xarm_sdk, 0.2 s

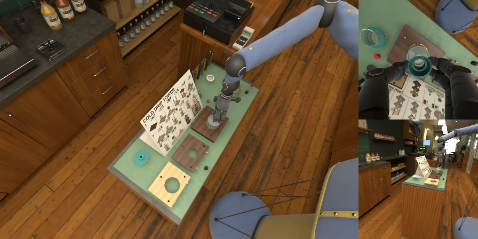R 657 -253 998, -3 2 -100, -50 87 3, 40, tips 0 -30 176, 15 32 178, -15 32 178. Base. Camera 594 352 1910, 21 -43 -88, -82 -56 8
arm.set_servo_cartesian([657.0, -252.7, 997.5, 178.1, -1.0, -150.1])
arm.set_gripper_position(222)
arm.move_thumb(0.0, -30.4, 176.0)
arm.move_index(15.2, 32.1, 177.7)
arm.move_middle(-15.2, 31.9, 178.0)
base.move(0.0, 0.0, 0.0)

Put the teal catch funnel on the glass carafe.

arm.set_servo_cartesian([657.6, -252.7, 987.9, 178.1, -0.9, -150.1])
arm.set_gripper_position(139)
arm.move_thumb(0.0, -19.9, 173.0)
arm.move_index(15.2, 22.1, 175.4)
arm.move_middle(-15.2, 22.0, 175.7)
